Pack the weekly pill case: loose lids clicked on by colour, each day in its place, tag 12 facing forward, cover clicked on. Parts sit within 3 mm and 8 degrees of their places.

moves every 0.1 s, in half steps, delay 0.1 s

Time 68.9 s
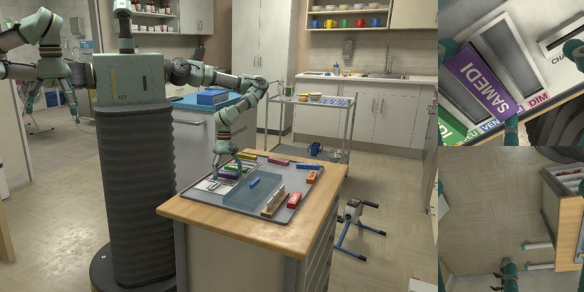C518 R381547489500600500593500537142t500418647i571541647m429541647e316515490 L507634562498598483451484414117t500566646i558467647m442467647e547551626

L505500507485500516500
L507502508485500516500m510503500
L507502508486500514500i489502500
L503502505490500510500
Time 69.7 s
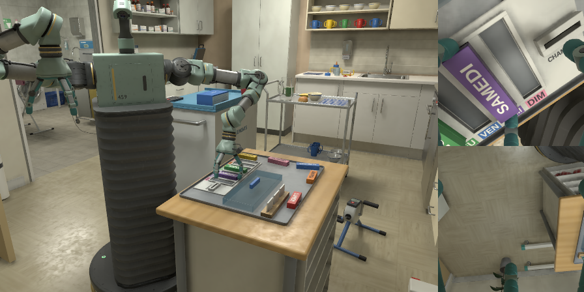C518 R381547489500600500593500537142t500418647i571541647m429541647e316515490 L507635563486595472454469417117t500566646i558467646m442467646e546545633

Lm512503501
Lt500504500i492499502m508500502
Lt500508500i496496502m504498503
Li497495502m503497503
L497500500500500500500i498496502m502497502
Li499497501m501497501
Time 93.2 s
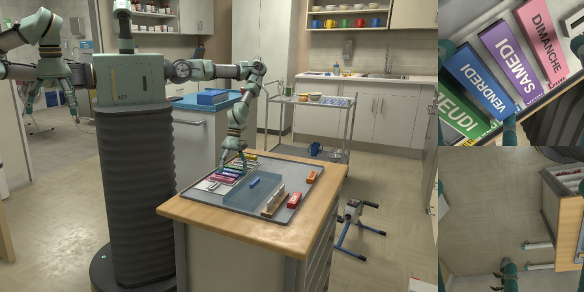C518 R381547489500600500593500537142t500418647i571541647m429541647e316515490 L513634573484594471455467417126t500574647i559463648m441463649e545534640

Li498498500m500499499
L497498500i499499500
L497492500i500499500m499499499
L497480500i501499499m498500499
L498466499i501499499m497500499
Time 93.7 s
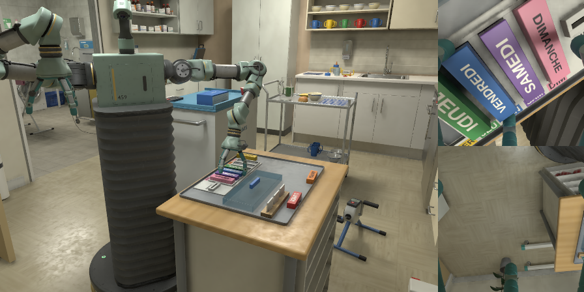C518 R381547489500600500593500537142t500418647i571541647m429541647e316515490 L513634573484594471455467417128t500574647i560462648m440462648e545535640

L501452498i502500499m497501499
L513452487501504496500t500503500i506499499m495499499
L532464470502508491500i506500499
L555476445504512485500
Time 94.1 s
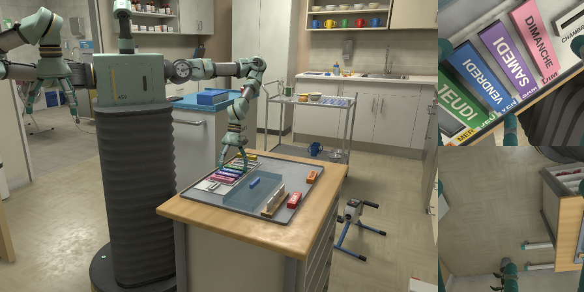C518 R381547489500600500593500537142t500418647i571541647m429541647e316515490 L513628572485595471455467417131t500575647i562462647m437463647e545530640

L577486424505514481500
L590488411506518477500m499500500
L595488405507518475500
L597488403507520472500
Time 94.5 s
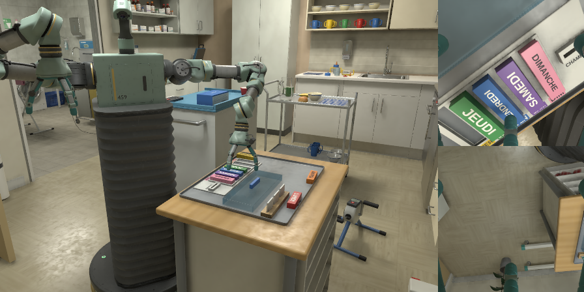C518 R381547489500600500593500537142t500418647i571541647m429541647e316515490 L525626561492596474446474420137t500577646i566462647m434462647e546537637

L597488403507518472500e506578423
L595488405507518472500
L595488405507518472500
L594488404509520474500
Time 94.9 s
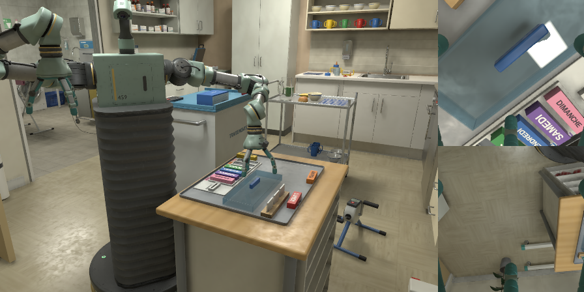C518 R381547489500600500593500537142t500418647i571541647m429541647e316515490 L541624545504598479435486426138t500577646i566462646m433461646e547550626

L594490404509520474500
L594490404507520472500
L595492405507520472500
L594496406507518472500
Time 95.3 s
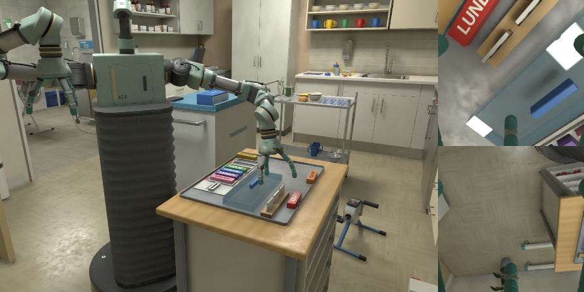C518 R381547489500600500593500537142t500418647i571541647m429541647e316515490 L557623529516597482426500433138t500577646i566462646m433461646e547557610

L590502408506518474500
L576504422506516477500
L557506443504512483500
L535502467502508488500
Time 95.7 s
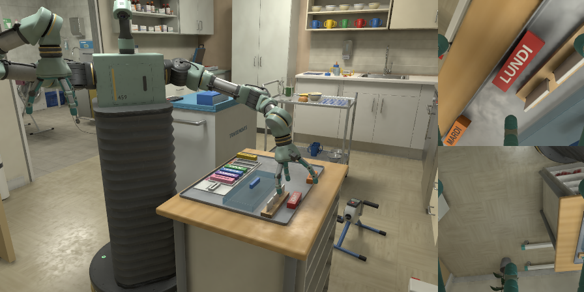C518 R381547489500600500593500537142t500418647i571541647m429541647e316515490 L573623514527595484420513442138t500577646i566462646m433461646e544560593

L517502485501504493500
hold
L500498500
hold
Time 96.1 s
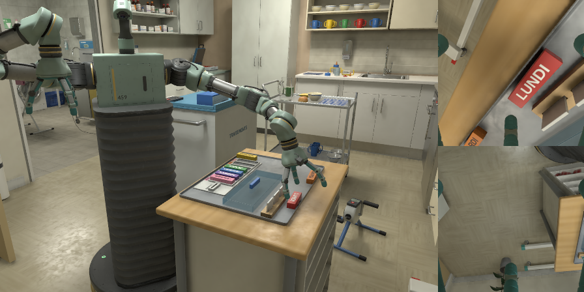C518 R380547489500600500593500537142t500418647i571541647m429541647e316515490 L577624509532594484419518445138t500577646i566462646m433461646e543560587

hold
L504508514
L510520523
L512534530498498499500
L510540523
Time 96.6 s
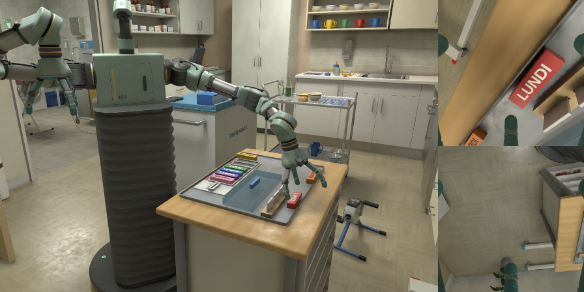C518 R380547489500600500593500537142t500418647i571541647m429541647e316515490 L578626510532593484419518445138t500577646i566462646m433461646e543561588

L506542515
L502540507t500495500i496502500m504502500
L497530503t500490500i493504500m507504500
L497520500t500496501i495503502m505503502
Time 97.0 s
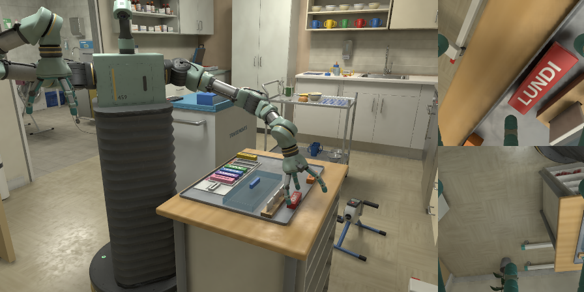C518 R381547489500600500593500537142t500418647i571541647m429541647e316515490 L580633513532593484419518444136t500576647i566462647m434462647e542564590

Lt500499500i498501500m502501500
Lt500500499i496502500m504502500
Lt500498499i498501499m502501499
Lt500497500i497502500m503502500
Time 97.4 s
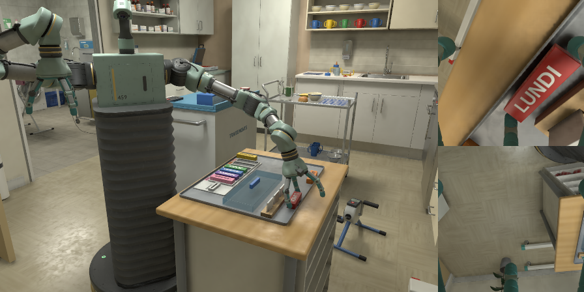C518 R381547489500600500593500537142t500418647i571541647m429541647e316515490 L580636513532593484419518444124t500571647i560465647m440465647e542565589

Lt500500501i500501500m500501500
Lt500496501i495503501m506504501
Lt500493501i490506501m511506501
L499494502t500490501i488507501m513507501
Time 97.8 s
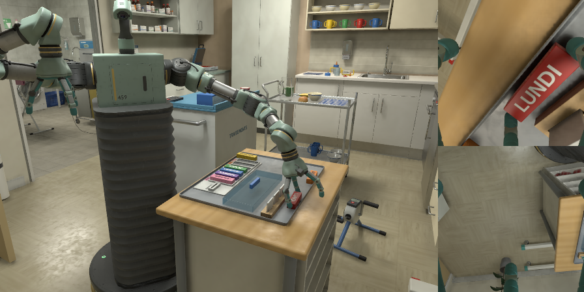C518 R381547489500600500593500537142t500418647i571541647m429541647e316515490 L580636513532593484419518444120t500570647i557467647m441466647e542565589

L499482502m510508501
L499468502t500489501i493504500m510511501
L497448503t500492501i499500500m506510501
L497436503t500494500i503498499m504509500
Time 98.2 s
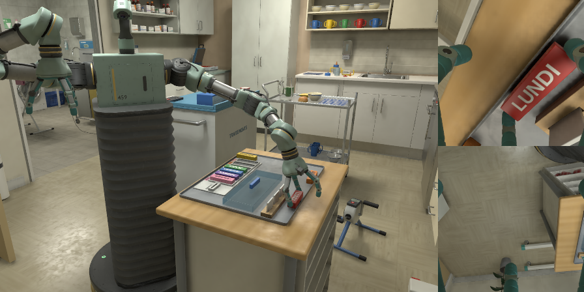C518 R381547489500600500593500537142t500418647i571541647m429541647e316515490 L580634513532593483419518444107t500567647i546474648m446465647e542564590

L496426505t500495500i505497499m502508500
L494426513499496502500t500496500i506497499m501507500
L486436540499484502500i505497500m502506501
L476452574497470503500t500497501m503505501
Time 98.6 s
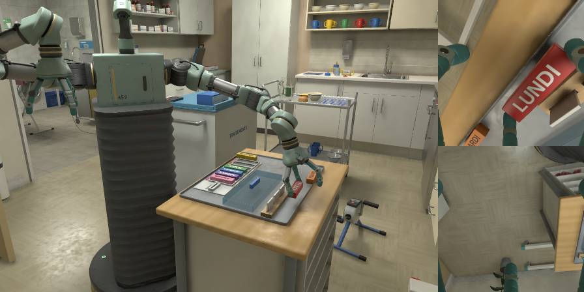C518 R381547489500600500593500537142t500418647i571541647m429541647e316515490 L580623514532593483419518444111t500568646i549472647m443466646e544559592

L466470612498454506500i503498500m503504501
L456484640497442507500
L451494656497436507500t500497500
L446498662495434506500
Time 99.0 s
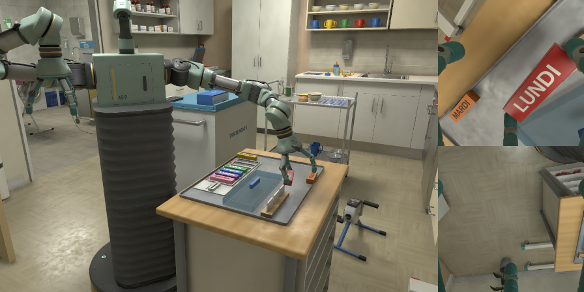C518 R381547489500600500593500537142t500418647i571541647m429541647e316515490 L575618529533594489433515427115t500568647i553469647m442466646e548554605

L443500662497432507500m503503501
L440500663495432509500i501499500
L439502661495432509500
L439504661497432507500
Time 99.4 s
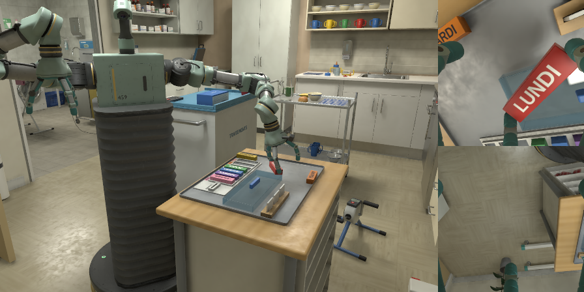C518 R381547489500600500593500537142t500418647i571541647m429541647e316515490 L567618555532595499464511407115t500568646i554469647m442466647e548546625

L436510662497432507500
L436518662497430507500
L434528660495430509500m503503500
L433534659495430509500
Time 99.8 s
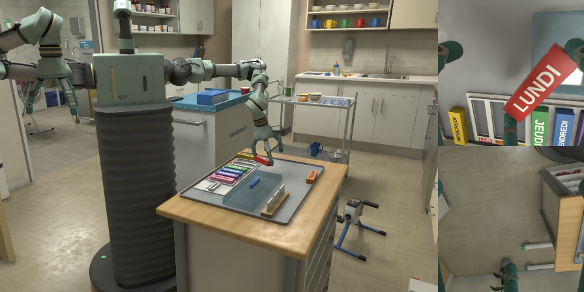C518 R381547489500600500593500537142t500418647i571541647m429541647e316515490 L557620582527596507501507400116t500568646i554468647m442465647e545531640

L432536653495434509500
L435534643495438506500e473446543
L446528614496450505500
L461520579497464503500
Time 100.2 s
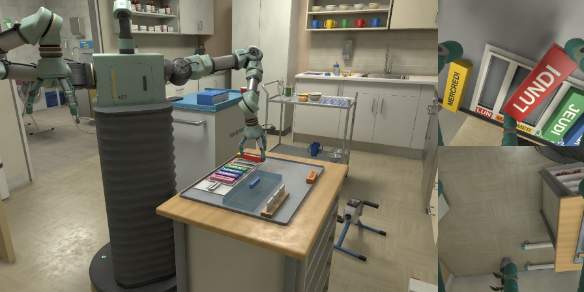C518 R381547489500600500593500537142t500418647i571541647m429541647e316515490 L546626608519597513538506408116t500568646i554468647m442465646e541518648

L477510544500480503500
hold
hold
hold
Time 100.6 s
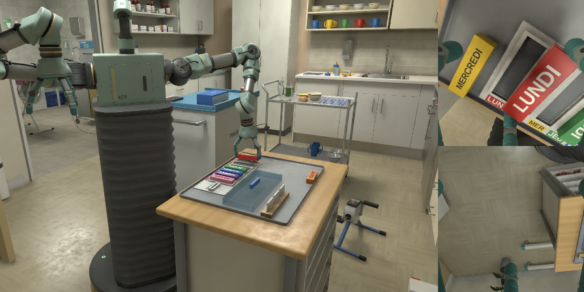C518 R381547489500600500593500537142t500418647i571541647m429541647e316515490 L541629618515598515552505415116t500568646i554468647m442465646e539515651

hold
L497500513498498499500
L498504524
L501510534
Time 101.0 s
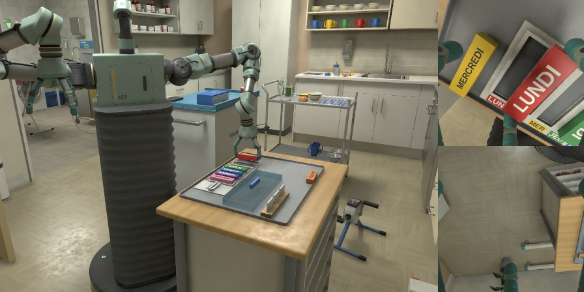C518 R381547489500600500593500537142t500418647i571541647m429541647e316515490 L541629619515598515553505415116t500568646i554468647m442465646e539515651

L501514534498498499500
L499518527
L497518516
L498516506
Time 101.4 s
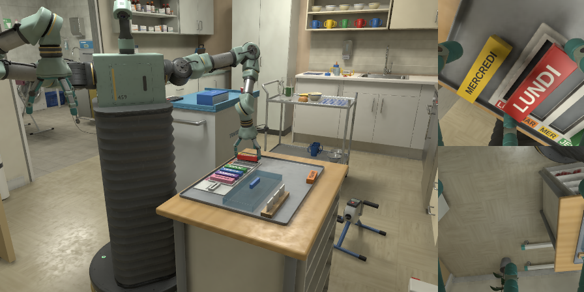C518 R381547489500600500593500537142t500418647i571541647m429541647e316515490 L542632624515598515554505416116t500568646i554468647m442465646e538515652

hold
L498504506
L494500511
L495500509506500499500
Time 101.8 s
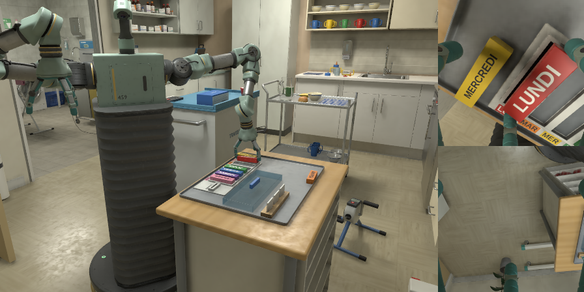C518 R381547489500600500593500537142t500418647i571541647m429541647e316515490 L542634624515598515554505416116t500568646i554468647m442465646e539516652

L495500503513500497500
L495502496518500497500
L496502492523500498500
L496502492521500496500
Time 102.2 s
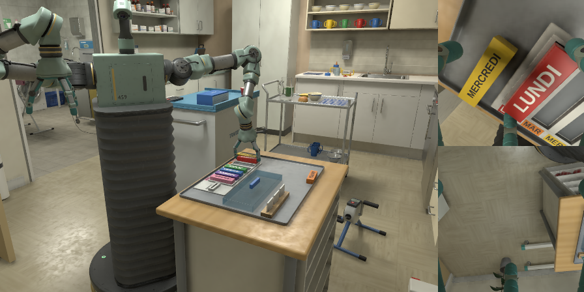C518 R381547489500600500593500537142t500418647i571541647m429541647e316515490 L541634625516596521554510416116t500568646i554468647m443466646e540518650

L496502492515500497500
L497500495510500498500
hold
hold
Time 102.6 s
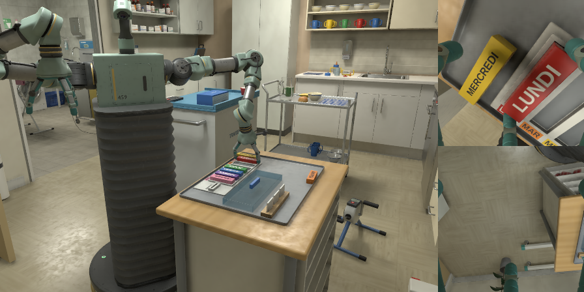C518 R381547489500600500593500537142t500418647i571541647m429541647e316515490 L541635624517594530554516417116t500568646i554468647m443465646e542523647

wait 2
L499498502t500499501m501502501
Lt500501500m500501500
Lt500502500i501499500m499499500
Lt500503500i503498500m497499500
Lt500504500i504498500m496498500
Lt500506500i508496500m494497500
Lt500503500m495499500
